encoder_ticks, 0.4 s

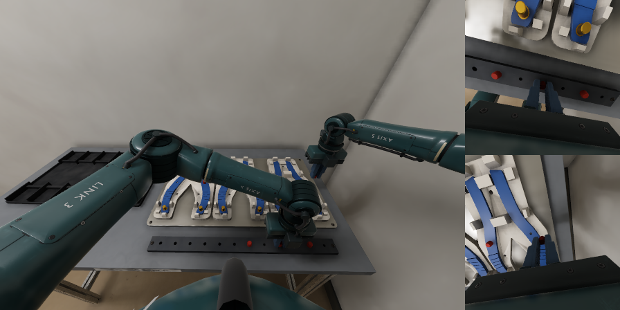R joints 92 48 -103 80 -86 79 -148, 534 -310 942, 0 0 -100, -1 -100 0, 12. L joints 87 -12 -106 89 -93 76 -78, 312 -136 889, 1 2 -100, 0 -100 -2, 12. Torso joints 423. Base. Camera 115 1 1364, 79 1 -62, 1 -100 0
3098,2596,881,2957,1064,2951,360,12,3035,1916,845,3061,988,2914,1156,12,423,0,0,2048

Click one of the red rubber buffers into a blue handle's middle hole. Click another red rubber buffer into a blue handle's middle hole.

3098,2596,881,2957,1064,2951,360,0,3034,1917,845,3062,986,2910,1157,0,423,0,0,2048
